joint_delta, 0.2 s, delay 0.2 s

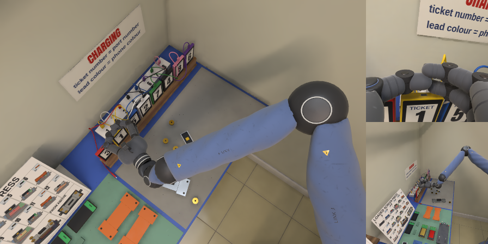R joints 2 114 -35 113 -20 -65 -128, 624 -957 1019, 51 -84 -20, -84 -54 10, 0, tips 0 -5 153, 15 2 156, -15 11 164. Torso joints 594. Base. Camera 427 -610 1880, -8 -35 -94, -98 19 1

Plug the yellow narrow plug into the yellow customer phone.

R553356624468160394575500t500507498i500494497m500484488 B500500500
